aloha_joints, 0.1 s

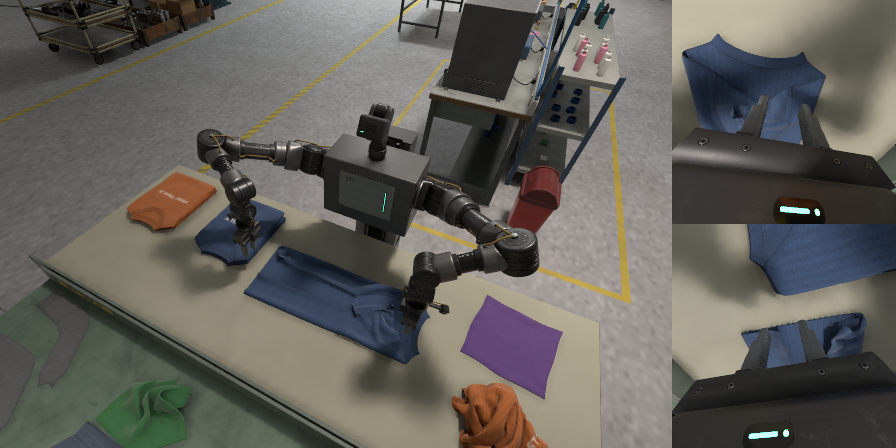R joints 117 57 -120 132 -73 1 71, 412 -362 931, 9 0 -100, -100 -1 -9, 40. L joints 120 43 -126 125 -66 10 76, 438 309 941, 0 0 -100, 100 0 0, 43. Torso joints 698. Base. Camera 1073 334 2016, -63 -30 -72, -45 89 2
[2.091, 0.757, -2.198, 2.179, -1.158, 0.167, 1.333, 0.39, 2.036, 1.001, -2.098, 2.302, -1.281, 0.015, 1.236, 0.36, 0.698, 0.000, 0.000, 0.000]

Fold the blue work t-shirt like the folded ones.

[2.093, 0.758, -2.197, 2.183, -1.159, 0.169, 1.337, 0.41, 2.035, 1.000, -2.098, 2.302, -1.281, 0.015, 1.236, 0.36, 0.698, 0.000, 0.000, 0.000]
